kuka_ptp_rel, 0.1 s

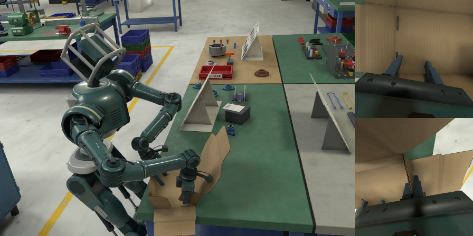R joints 77 48 -88 87 -94 90 -155, 473 -278 39, -17 -3 -99, 24 -97 -1, 2. L joints 80 -11 -107 98 -123 89 -63, 336 -119 18, 41 4 -91, 5 -100 -2, 59. Torso joints 365. Base. Camera 748 -1329 986, -23 86 -46, 97 21 -8

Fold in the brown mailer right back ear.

R: PTP_REL {A1 -0.77, A2 2.13, A3 0.11, A4 3.64, A5 -2.47, A6 -3.18, A7 2.27}
R: GRIP(0.0)
L: GRIP(59.6)
